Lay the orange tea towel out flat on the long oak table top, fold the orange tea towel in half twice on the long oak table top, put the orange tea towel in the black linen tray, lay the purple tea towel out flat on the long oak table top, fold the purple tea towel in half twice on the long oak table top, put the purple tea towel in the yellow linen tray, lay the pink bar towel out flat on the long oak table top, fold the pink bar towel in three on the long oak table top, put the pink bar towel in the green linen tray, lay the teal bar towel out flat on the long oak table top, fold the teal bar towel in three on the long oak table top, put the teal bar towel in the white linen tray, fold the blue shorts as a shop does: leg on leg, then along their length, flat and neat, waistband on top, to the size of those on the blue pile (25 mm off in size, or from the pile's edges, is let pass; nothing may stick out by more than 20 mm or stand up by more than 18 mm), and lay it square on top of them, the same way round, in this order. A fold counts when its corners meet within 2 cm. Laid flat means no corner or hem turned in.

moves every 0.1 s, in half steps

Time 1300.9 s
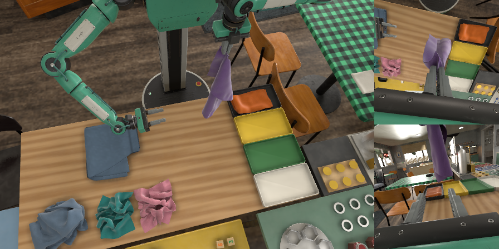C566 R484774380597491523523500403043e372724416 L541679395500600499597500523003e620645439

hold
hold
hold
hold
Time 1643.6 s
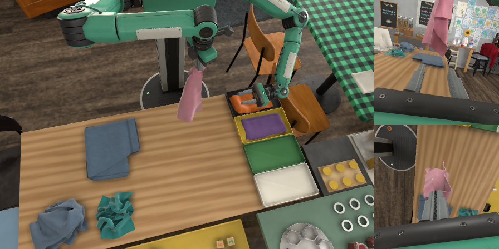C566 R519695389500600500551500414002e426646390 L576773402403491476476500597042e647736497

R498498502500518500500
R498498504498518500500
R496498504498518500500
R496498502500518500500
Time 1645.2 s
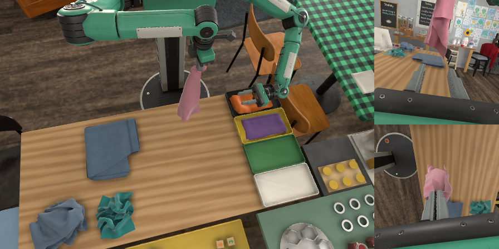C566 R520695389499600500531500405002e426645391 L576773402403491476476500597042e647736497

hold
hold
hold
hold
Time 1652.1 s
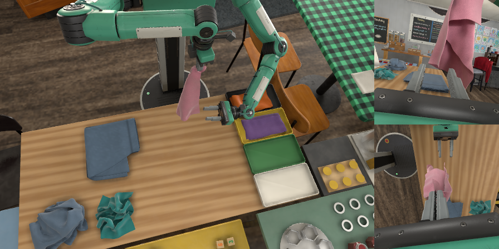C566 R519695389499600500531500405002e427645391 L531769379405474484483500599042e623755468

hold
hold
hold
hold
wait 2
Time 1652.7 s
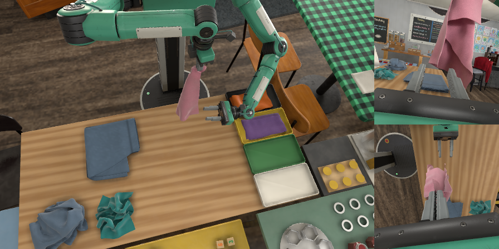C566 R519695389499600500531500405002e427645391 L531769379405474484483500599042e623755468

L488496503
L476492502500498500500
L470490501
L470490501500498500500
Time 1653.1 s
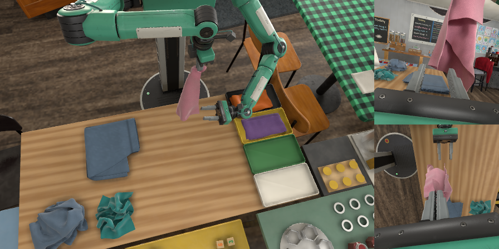C566 R519695389499600500531500405002e427645391 L528768379405474483483500598042e622756467

L470492501500496500500
L472492499
L472490499500498500500
L472490499500498500500
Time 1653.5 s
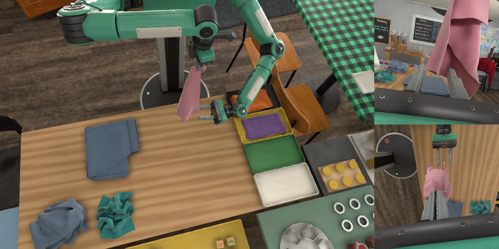C566 R519695389499600500531500405002e427645391 L522767379405474481481500598042e620757467

L482494500
L492498501
hold
hold
hold
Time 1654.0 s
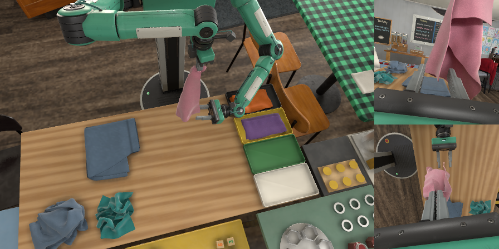C566 R519695389499600500531500405002e427645391 L519766378405474481480500598042e619758466

L500498502500500500497
L500498502500500500496
L500498502500500500497
hold
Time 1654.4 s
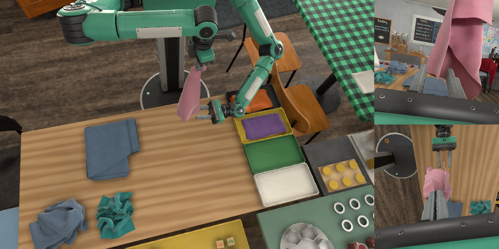C566 R519695389499600500531500405002e427645391 L520766378405474481480500598036e619758466

L498498504500500500497
hold
L498498502500500500497
hold
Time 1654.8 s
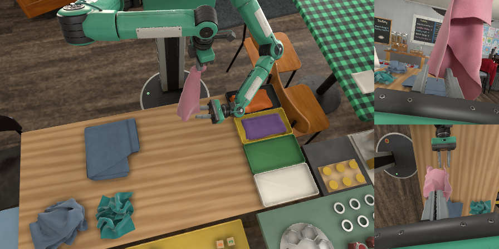C566 R519695389499600500531500405002e427645391 L519766379405474481480500598030e619758466

L498498502500500500497
hold
L500498502500500500497
hold
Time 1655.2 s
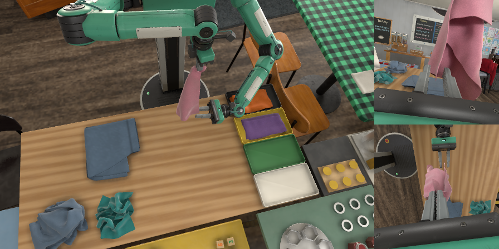C566 R519695389499600500531500405002e427645391 L519766379405474481480500598024e619758466

L500498502498500500497
hold
L498498502500500498497
hold
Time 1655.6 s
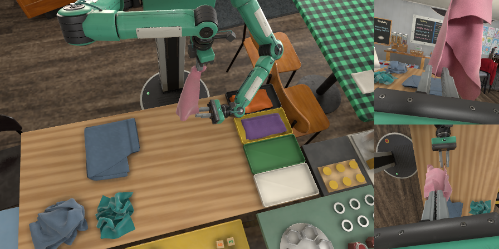C566 R519695389499600500531500405002e427645391 L520766378405474481480500598018e619758466

L498498502500500500497
hold
L498498502500500500497
hold
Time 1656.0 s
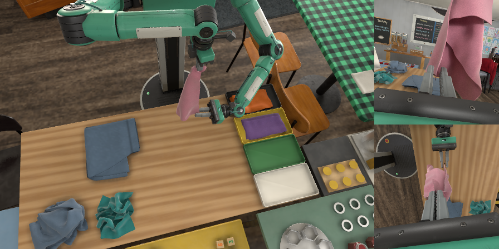C566 R519695389499600500531500405002e427645391 L519766378405474481480500598012e619758466

L500498502500500500497
hold
L500500502500500500497
hold
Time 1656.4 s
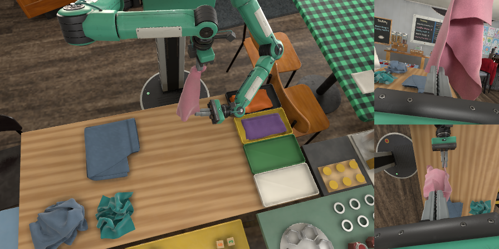C566 R519695389499600500531500405002e427645391 L520766378405474481480500598002e619758466

L498498504500500500497
hold
L498498502
L498498502500500500508
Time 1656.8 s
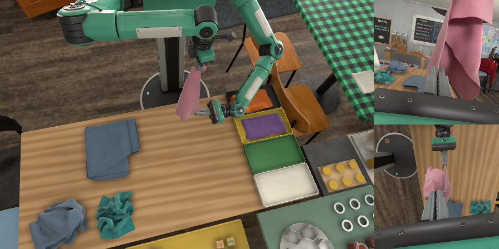C566 R519695389499600500531500405002e427645391 L519766379405474481480500598002e619758466

hold
hold
hold
hold
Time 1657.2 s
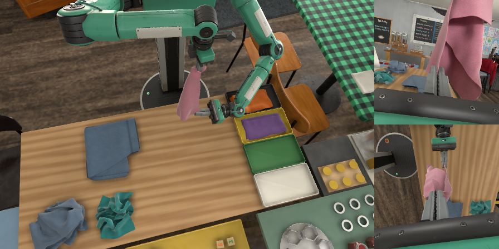C566 R519695389499600500531500405002e427645391 L519766379405474481480500598002e619758466

hold
hold
hold
hold
L500498502500500500504
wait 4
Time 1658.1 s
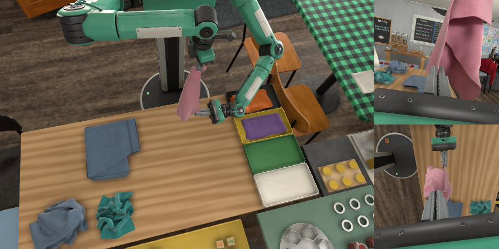C566 R519695389499600500531500405002e427645391 L520766379405474481480500598002e619758466

hold
hold
hold
hold
hold
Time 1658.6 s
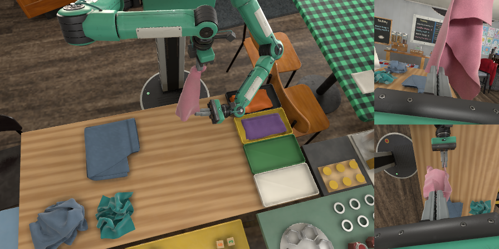C566 R519695389499600500531500405002e427645391 L520766379405474481480500598002e619758466

R486508501500502496500 L509490507501498486500
R474516497503504492500 L521480512505498474500e555442497
R468518497503504492500 L527474515507498469500
R470516497501504492500 L524474516507500469500
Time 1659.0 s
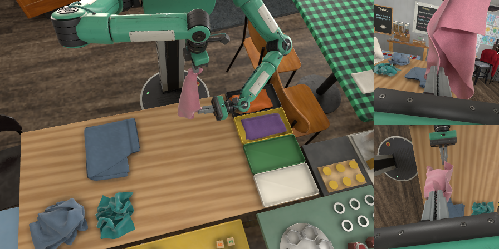C566 R515698388504600501529500404002e420647390 L523763380403489479479500598002e628748467

R470518497501504492500 L526476517507500471500
R470518495503504492500e460518502 L526478517507500471500
R468518495503504494500 L527478515507500469500
R468516495503504494500 L527476515505500468500
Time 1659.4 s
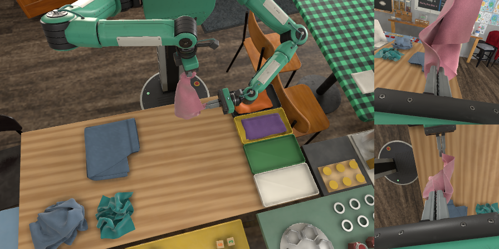C566 R509702387509600502527500404002e411651391 L529758383403512478478499598002e639731466

R468516495503504492500 L528474517505498468500
R470518495503504492500 L530474519507498469500
R470518495501504492500 L530474519507500469500
R470518497501504492500 L528474517507500471500e517400490
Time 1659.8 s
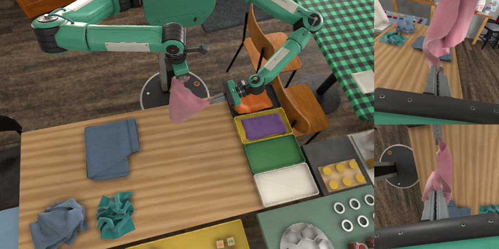C566 R503706385515599503524500403002e402656392 L536753387409535478477500597002e647711466

R478522498503502488500 L528464517507500471500e513394491
R488528499504500482500 L526454517507500469500e509394495
R496530502504500480500 L526452517507500469500
R496530502504500480500 L524450518509500469500
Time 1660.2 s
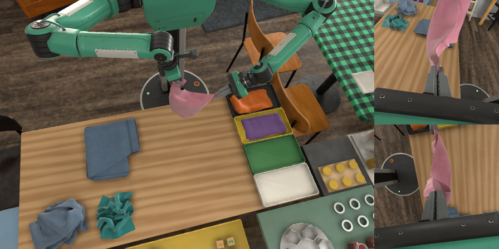C566 R500712384526596506523500403002e394664393 L542745390419555480476501597002e649688465

R496530502504500480500e467534507 L524450518509500469500
R496530504506500480500 L526448517507500469500
R494528503506500480500 L526448517507500469500
R494528501504500480500 L526450519509500469500
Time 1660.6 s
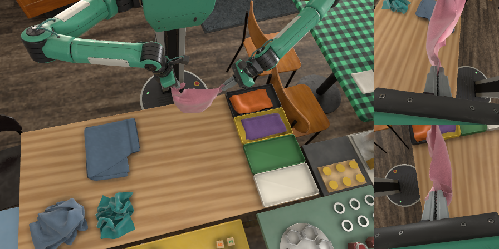C566 R500719385539591510523500403002e386671395 L548734393434573483476500597002e647670467

R496526500504500482500 L526450517509502469500
R496528502504500482500 L526448517507502469500
R496528502504500480500 L528448517507500471500
R496530502504502478500 L524448516507500471500e478440500
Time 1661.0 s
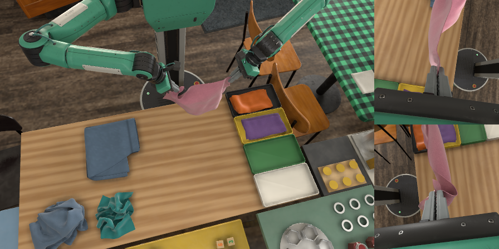C566 R499725384551585512523500403002e379680398 L554724396452587488476500597002e644657469

R508530505506502477500 L507454509507500475500e469444487
R521532508507500473500 L488460499506500480500e464452474
R529534507507500471500 L478464496506500484500e463458470
R531534507507500471500 L478462496504500484500e461456470
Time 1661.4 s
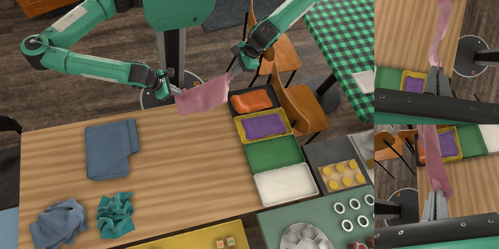C566 R502732385567573516523500403002e376689400 L554715397466594492476500597002e637646466

R531534509507500471500 L478462498504500484500e459458472
R529532511507500471500 L478462498504500484500
R529532511507500471500 L478464498504500484500
R529534511507500471500 L478462496504502484500
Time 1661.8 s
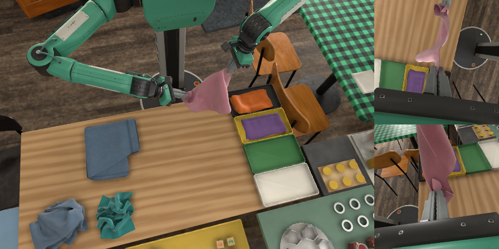C566 R509740387581556520523500403002e375701401 L549707396478597495476500597002e629637461

R529534511507500471500 L478462496504500484500
R531534511507500471500 L478464498504500484500
R531534509507502471500 L478462500504500482500
R529534509505502470500 L478462500504500482500e448464481
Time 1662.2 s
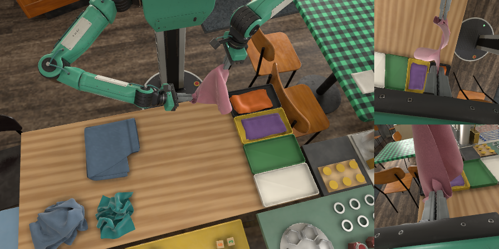C566 R515748388591536522523500403002e377717404 L544699394490599498476500597002e619630457

R529532509505500470500 L478460498504500484500e447466485
R525528507507500473500 L482464498503500486500e453472485
R516518504506502482500 L490476501
L498490502500500496500
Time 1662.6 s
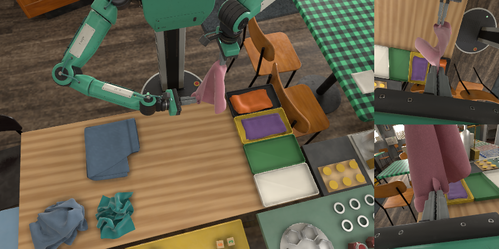C566 R520754389596517523523500403002e381735409 L540692394500600500476500597002e610623455

hold
hold
hold
hold
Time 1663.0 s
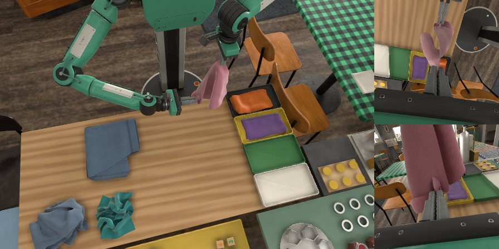C566 R521754389596517522523500403002e381735410 L540692394501600500476500597002e610623454

R502500504
R504500504 L502498502
L504498502
hold
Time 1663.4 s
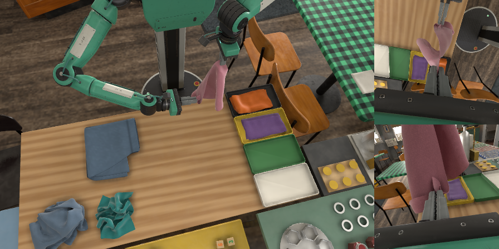C566 R521754389596517522523500403002e381735409 L541692393501600500476500597002e610623454

hold
hold
hold
hold
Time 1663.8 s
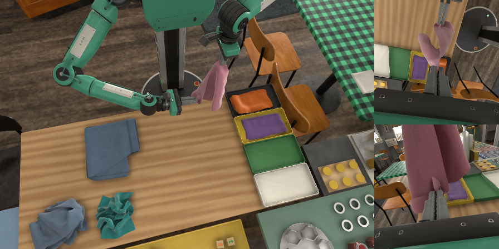C566 R521754389596517522523500403002e381735409 L541692393501600500476500597002e610623454

R502498502498500500540
hold
hold
hold
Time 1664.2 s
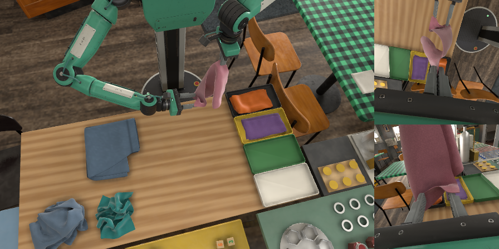C566 R521754389596517522523499403042e381735409 L541692393501600500476500597002e610623454

hold
hold
hold
hold
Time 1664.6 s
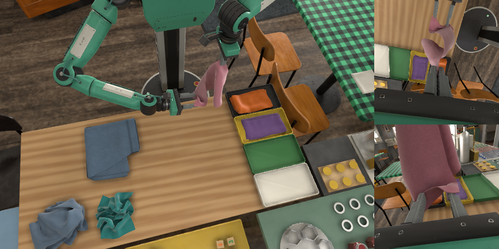C566 R521754389596517522523500403042e381735409 L541692393501600500476500597002e610623454

hold
hold
hold
hold
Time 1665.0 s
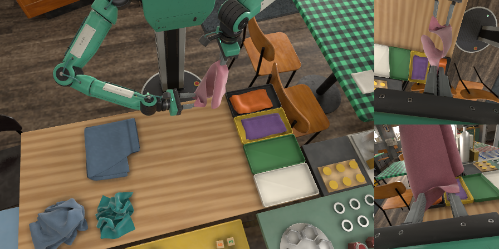C566 R521754389596517522523500403042e381735409 L541692393501600500476500597002e610623454

hold
hold
hold
hold
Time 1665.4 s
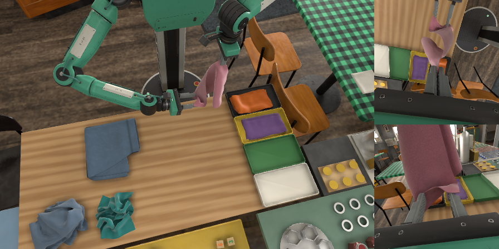C566 R521754389596517522523500403042e381735409 L541692393501600500476500597002e610623454

hold
hold
hold
hold
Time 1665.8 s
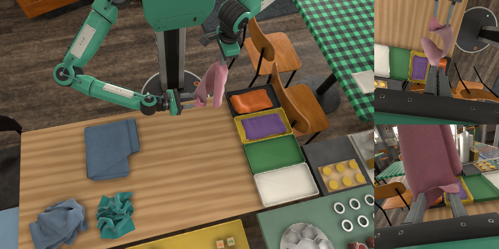C566 R521754389596517522523500403042e381735409 L541692393501600500476500597002e610623454

hold
hold
hold
hold
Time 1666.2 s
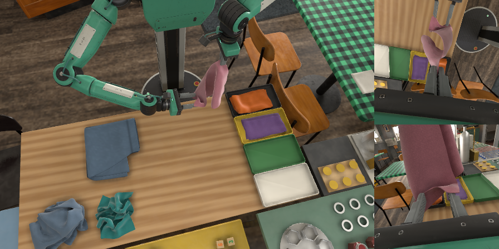C566 R521754389596517522523500403042e381735409 L541692393501600500476500597002e610623454

hold
hold
hold
hold
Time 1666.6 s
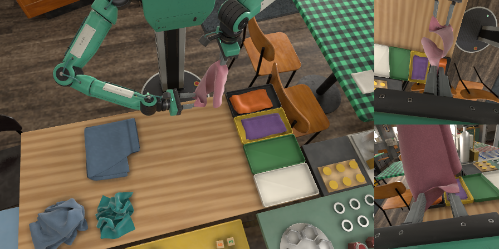C566 R521754389596517522523500403042e381735409 L541692393501600500476500597002e610623454

hold
hold
hold
hold
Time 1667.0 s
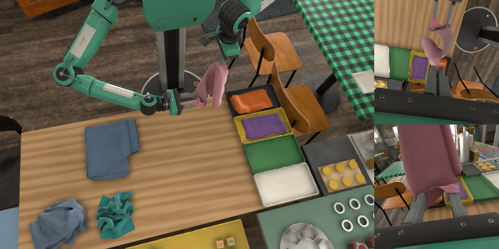C566 R521754389596517522523500403042e381735409 L541692393501600500476500597002e610623454

hold
hold
hold
hold
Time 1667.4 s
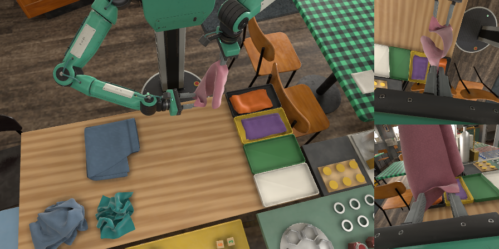C566 R521754389596517522523500403042e381735409 L541692393501600500476500597002e610623454

hold
hold
hold
hold
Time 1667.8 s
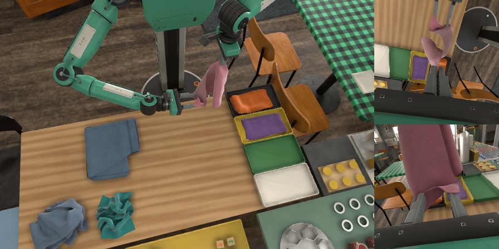C566 R521754389596517522523500403042e381735409 L541692393501600500476500597002e610623454

hold
hold
hold
hold
hold
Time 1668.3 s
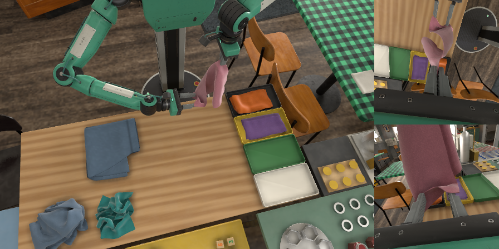C566 R521754389596517522523500403042e381735409 L541692393501600500476500597002e610623454

hold
hold
hold
hold
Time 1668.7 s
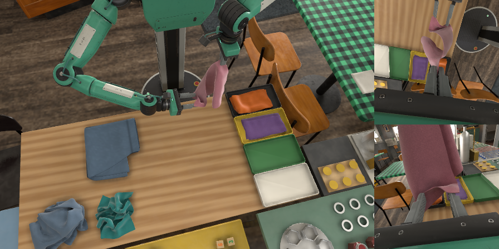C566 R521754389596517522523500403042e381735409 L541692393501600500476500597002e610623454

hold
hold
hold
R474512497502500496500
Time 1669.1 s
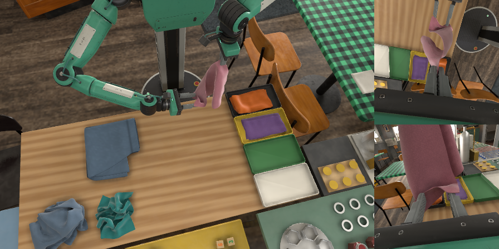C566 R521754389596517522523499403042e381735409 L541692393501600500476500597002e610623454

R450526493503500490500
R441532490503500488500
R443530490501498488500
R445530487501500488500e481520534
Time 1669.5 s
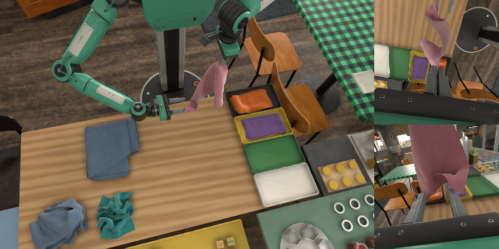C566 R508761386597509523523499403042e376742419 L540692394501600500476500597002e610623454

R447528487503500488500
R447528489503500488500
R443532488503500488500
R445532489503500490500
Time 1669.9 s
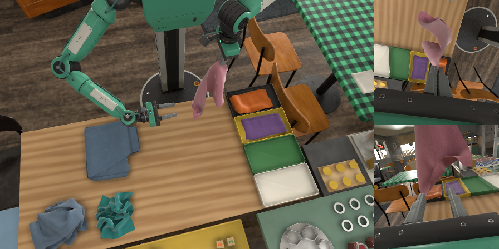C566 R496768383597500523523500403042e372745426 L541692393501600500476500597002e610623454

R447530487503500490500
R447528489501500488500
R451526491501500488500
R468516495
